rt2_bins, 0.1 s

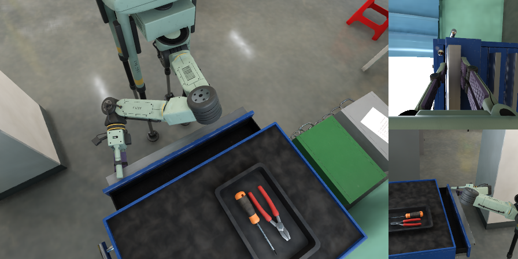R 570 -393 917, 93 -33 -16, -17 0 -98, 28. Camera 837 -306 1710, -33 26 -91, 51 86 6

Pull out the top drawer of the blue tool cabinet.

0 121 128 128 128 128 128 254
